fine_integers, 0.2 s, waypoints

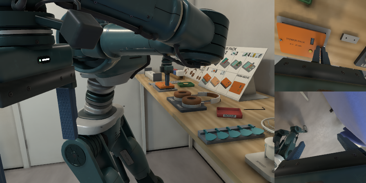R 164 -571 1075, 0 0 -100, 0 -100 0, 110. L 135 614 898, 0 0 -100, 44 -90 0, 6. Base. Camera 340 -756 1200, -28 93 -24, 96 28 -4
16372,-57100,107500,31415,0,-2,11000,13465,61367,89833,-30587,-7148,66,579,0,0,0

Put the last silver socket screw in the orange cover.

16365,-57106,107519,31416,0,0,11000,13469,61379,89714,-30719,-6486,42,483,31,-38,2
